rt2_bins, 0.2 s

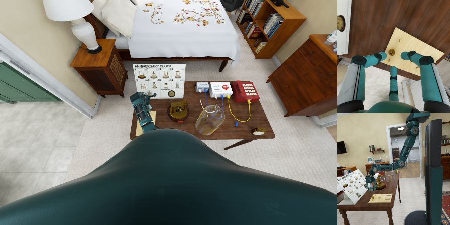R 548 154 99, -1 0 -100, -99 12 1, 39, tips 0 -28 152, 24 14 153, -24 14 153. Base. Head -3 62. Camera 94 -3 877, 46 -2 -89, -5 -100 0

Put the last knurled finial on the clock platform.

0 128 138 116 127 127 147 187 128 128 128 128 128 128 128 128 128 128 128 128 128 128
